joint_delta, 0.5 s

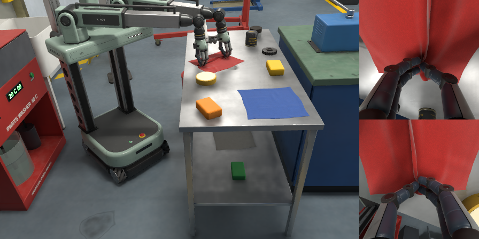R joints -46 85 270 -2 -82 54, 544 325 818, 7 1 -100, 99 -14 6, 0, tips 0 -9 146, 12 6 148, -12 4 148. L joints 32 84 162 -2 -74 -39, 570 507 819, 12 13 -98, -98 14 -11, 0, tips 0 9 146, 12 -5 147, -12 -5 148. Torso joints 614. Camera 1688 -818 1553, -63 52 -57, 67 74 -6

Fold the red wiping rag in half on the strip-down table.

R499524499500476500500t500511495i500490496m500491495 L498529496500472501501t500491497i500507497m500508496
